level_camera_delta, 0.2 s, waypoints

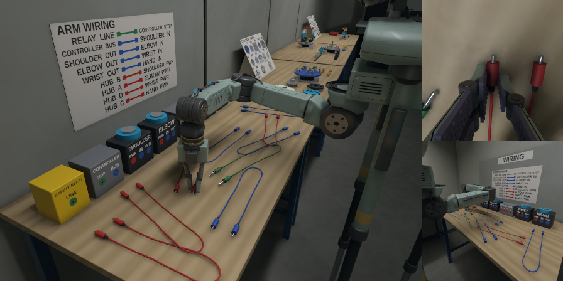R -51 529 730, 0 100 0, -100 0 6, 12. Base. Camera 547, 0 46 89, 100 0 0

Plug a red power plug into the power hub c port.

R500485500500501500488 B499500500
